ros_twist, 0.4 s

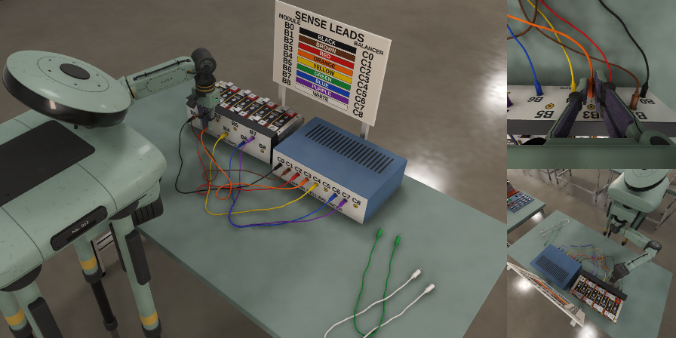R 680 193 97, 0 0 -100, -7 100 0, 10. Base. Camera -273 -847 1138, 56 49 -67, 66 -75 0

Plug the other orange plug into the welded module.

twist: {linear: {x: 0.048, y: 0.001, z: 0.000}, angular: {x: 0.00, y: 0.00, z: 0.00}}
gripper: {position: 0.000}
cmd_vel: {linear: {x: 0.000, y: 0.000}, angular: {z: 0.000}}
